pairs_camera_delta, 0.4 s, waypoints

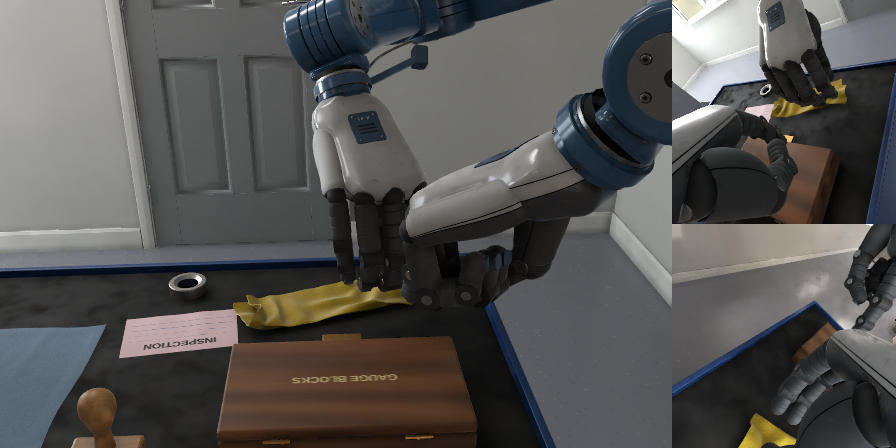R 62 44 840, 4 88 47, 32 44 -84, 33, tips 21 39 177, 30 93 178, 6 93 178, -18 94 172, -39 97 155. L 125 89 590, 3 90 43, 76 26 -60, 0, tips 47 -111 134, 41 -156 173, 8 -57 90, -14 -54 83, -31 -53 77. Camera 453, -2 -90 -43

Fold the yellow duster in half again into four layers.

R: position x=-2 y=-5 z=+5 rotation rx=+0.0 ry=+0.0 rz=-0.1 grip=-14 thumb thumb_x=+0 thumb_y=+10 thumb_z=-1 index index_x=+0 index_y=-6 index_z=+0 middle middle_x=+0 middle_y=-5 middle_z=+0 ring ring_x=+0 ring_y=-6 ring_z=+0 little little_x=+0 little_y=-5 little_z=+0 | L: position x=+0 y=+0 z=+1 thumb thumb_x=+0 thumb_y=+0 thumb_z=+0 index index_x=+0 index_y=+0 index_z=+0 middle middle_x=+0 middle_y=+0 middle_z=+0 ring ring_x=+1 ring_y=+0 ring_z=+0 little little_x=+0 little_y=+0 little_z=+0
